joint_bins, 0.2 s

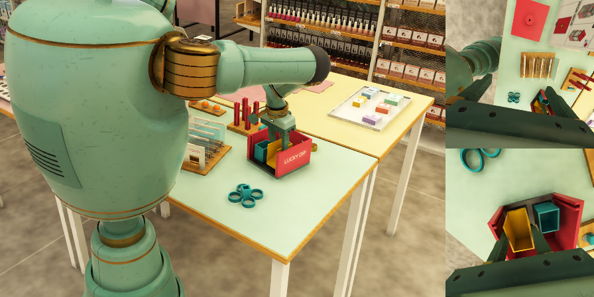R joints 85 22 -119 76 -117 64 -122, 523 -162 95, 13 -4 -99, 24 97 -1, 45. L joints 116 35 -109 132 125 -88 28, 318 120 327, 0 0 -100, 100 0 0, 110. Torso joints 417. Base. Camera -552 -787 831, 67 53 -52, 62 -78 0

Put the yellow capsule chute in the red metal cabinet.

125 126 128 124 128 126 128 82 128 128 128 128 128 128 128 255 128 128 128 128
